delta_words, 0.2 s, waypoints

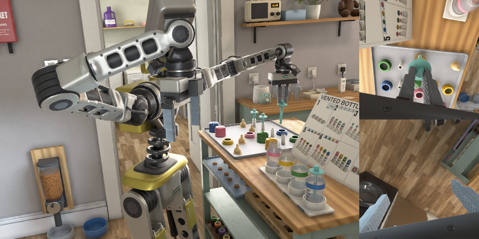R -3 231 713, 0 100 0, 48 0 88, 110. L 420 346 1376, 0 100 1, -99 0 -13, 14. Base. Camera 598, -2 28 96, 100 6 0

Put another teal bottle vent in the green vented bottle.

R right 0 L left 6 up 5 near 50 tipaway 0 close 14 B500500500
